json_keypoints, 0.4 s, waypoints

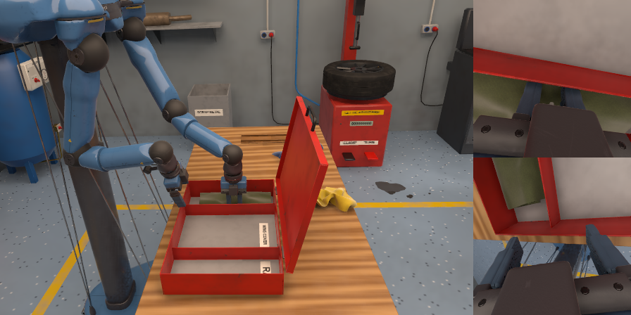R 293 -177 133, 14 37 -92, 0 -93 -38, 90. L 475 -120 30, -1 0 -100, -100 0 1, 30. Base. Camera 547 -1281 834, -4 89 -45, 100 3 -4
{"right": {"points": [275.7, -221.9, 243.2, 292.8, -126.2, 154.0, 292.9, -227.8, 112.6]}, "left": {"points": [476.1, -120.9, 149.9, 450.7, -120.4, 30.1, 500.2, -120.4, 29.8]}, "base": [0.0, 0.0, 0.000]}

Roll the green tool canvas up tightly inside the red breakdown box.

{"right": {"points": [275.8, -221.8, 243.1, 292.9, -126.1, 153.9, 293.0, -227.7, 112.4]}, "left": {"points": [475.3, -123.5, 149.7, 448.2, -123.6, 29.7, 502.7, -123.7, 29.7]}, "base": [0.1, -0.1, 0.000]}
